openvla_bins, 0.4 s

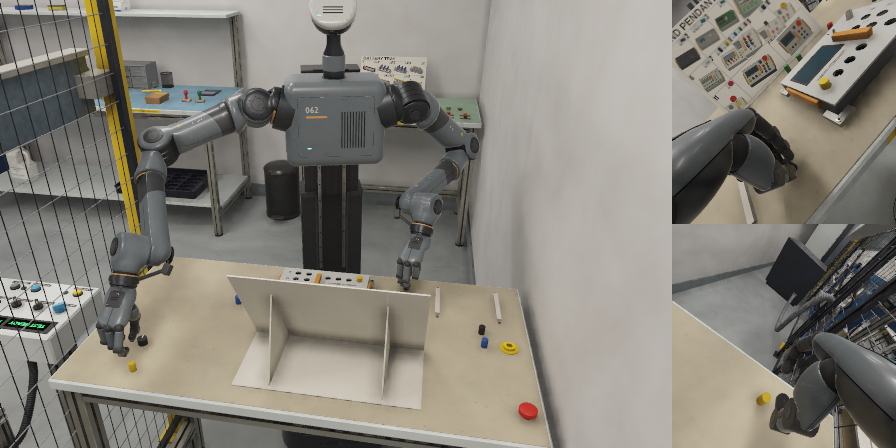R -470 277 1204, 0 89 45, -18 45 -88, 14, tips 17 25 108, 26 67 109, 6 43 75, -13 40 66. L 200 161 1521, 0 89 46, 42 -41 81, 6, tips 17 -35 124, 24 -57 124, 6 -59 125, -13 -41 58. Camera 863, 0 -89 -45

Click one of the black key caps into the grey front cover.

128 128 128 128 128 128 38 128 128 128 128 128 128 128 128 128 128 128 128 118 114 120 128 125 127 0 128 128 128 128 128 128 128 129 127 128 127 127
